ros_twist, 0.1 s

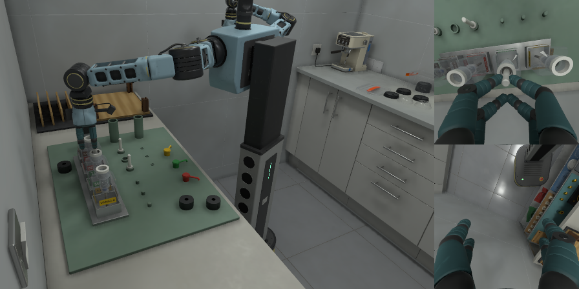R 339 -331 348, 0 0 -100, 0 100 0, 112, tips 19 -66 131, 19 66 131, -19 66 131, -19 -66 131. L 158 680 208, 3 -1 -100, -84 54 -3, 7, tips 18 10 130, 19 -13 131, -19 -5 129, -19 7 129. Base. Camera -693 1189 736, 50 -72 -48, -80 -60 6

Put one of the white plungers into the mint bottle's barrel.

right_twist: {linear: {x: 0.000, y: 0.000, z: 0.000}, angular: {x: 0.00, y: 0.00, z: 0.00}}
right_gripper: {position: 0.112}
right_thumb: {thumb_x: 0.000, thumb_y: 0.000, thumb_z: 0.000}
right_index: {index_x: 0.000, index_y: 0.000, index_z: 0.000}
right_middle: {middle_x: 0.000, middle_y: 0.000, middle_z: 0.000}
right_ring: {ring_x: 0.000, ring_y: 0.000, ring_z: 0.000}
left_twist: {linear: {x: 0.000, y: 0.000, z: 0.000}, angular: {x: 0.00, y: 0.00, z: 0.00}}
left_gripper: {position: 0.006}
left_thumb: {thumb_x: 0.000, thumb_y: 0.031, thumb_z: 0.006}
left_index: {index_x: 0.000, index_y: -0.046, index_z: 0.010}
left_middle: {middle_x: 0.000, middle_y: -0.031, middle_z: 0.010}
left_ring: {ring_x: 0.000, ring_y: 0.035, ring_z: 0.010}
cmd_vel: {linear: {x: 0.000, y: 0.000}, angular: {z: 0.00}}
